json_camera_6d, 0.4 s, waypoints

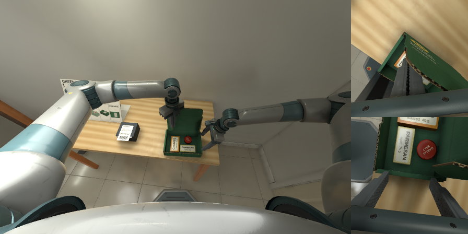R 172 152 729, -31 57 76, 5 -79 61, 90. L -18 49 697, -1 67 75, 76 -48 44, 2. Base. Head 0 52. Camera 1569, 0 -61 -79
{"right": {"position": [0.172, 0.152, 0.729], "rotation": [-0.950, -0.229, -0.212, 0.054, -0.790, 0.611], "gripper": 0.090}, "left": {"position": [-0.018, 0.049, 0.697], "rotation": [-0.655, -0.567, 0.499, 0.755, -0.484, 0.441], "gripper": 0.002}, "base": [0.000, 0.000, 0.000], "head": [0.001, 0.907]}

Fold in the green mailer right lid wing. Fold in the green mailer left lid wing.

{"right": {"position": [0.174, 0.157, 0.735], "rotation": [-0.954, -0.226, -0.196, 0.062, -0.789, 0.611], "gripper": 0.090}, "left": {"position": [-0.034, 0.056, 0.690], "rotation": [-0.336, -0.701, 0.629, 0.942, -0.252, 0.223], "gripper": 0.000}, "base": [0.000, 0.000, 0.000], "head": [-0.001, 0.907]}
